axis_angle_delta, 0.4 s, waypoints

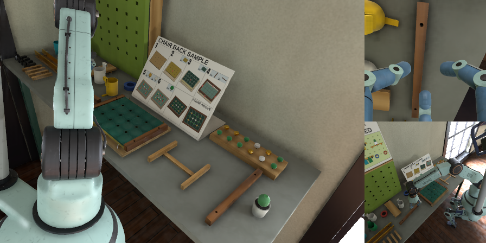R 396 460 110, 0 -1 -100, -85 53 -1, 44, tips 0 -30 147, 26 15 146, -26 15 146. Base. Camera -320 -393 678, 73 35 -59, 50 -86 12

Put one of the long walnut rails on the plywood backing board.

position: 0.6 3.5 -0.4; rotation: 0.03 -0.01 1.00 17.5; gripper: 4.4; thumb: 0.0 0.0 0.0; index: 0.0 0.0 0.0; middle: 0.0 0.0 0.0
base: 0.0 0.0 0.0
